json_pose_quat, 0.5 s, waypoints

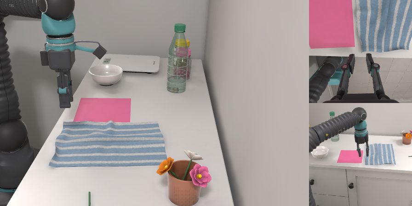R 349 -247 73, 3 -6 -100, 11 -99 7, 30. Camera 595 -1049 460, -3 90 -43, 100 5 3
{"arm": {"position": [0.349, -0.247, 0.073], "rotation": [0.033, 0.998, 0.055, 0.015], "gripper": 0.030}}

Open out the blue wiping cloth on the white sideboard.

{"arm": {"position": [0.352, -0.250, 0.064], "rotation": [0.001, 0.998, 0.060, 0.000]}}
